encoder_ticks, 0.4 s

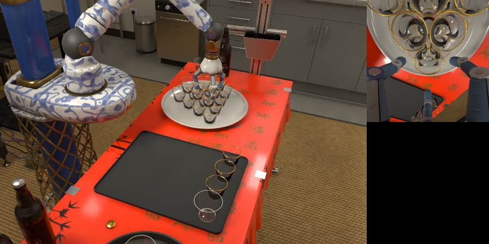R joints -61 49 -37 96 37 49 8, 469 282 155, 0 0 -100, 100 -1 0, 100, tips 0 -58 147, 50 29 146, -50 29 147. Torso joints 576. Base. Camera 822 -900 865, -30 75 -58, 93 38 1
1358,2602,1623,3136,2469,2605,2139,100,0,-58,147,50,29,146,-50,29,147,576,0,0,2048

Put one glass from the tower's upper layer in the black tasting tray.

1360,2603,1627,3136,2471,2602,2137,100,0,-58,147,51,29,146,-50,29,147,577,0,0,2048
